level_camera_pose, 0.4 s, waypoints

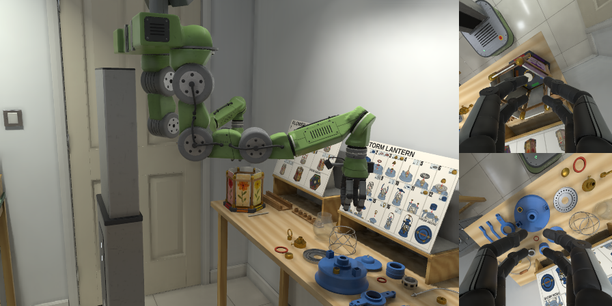R 376 380 1109, 0 100 3, 10 -3 99, 24, tips 19 -20 146, 18 20 146, -18 20 146, -18 -20 146. L 41 398 1835, 0 100 -7, 15 7 99, 24, tips 18 20 146, 18 -20 147, -18 -20 147, -18 20 147. Base. Camera 1431, 0 20 98, 100 -2 0
R594595527500600503510497599024t500500500i500500500m500500500r500500500 L510599709500600493515507599024t500500500i500500500m500500500r500500500 B500500500

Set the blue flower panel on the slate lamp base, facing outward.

R594595527500600502510498599024i500499500m500501500 L496591703499600492515508599024t500501500i500499500m500499500r500501500
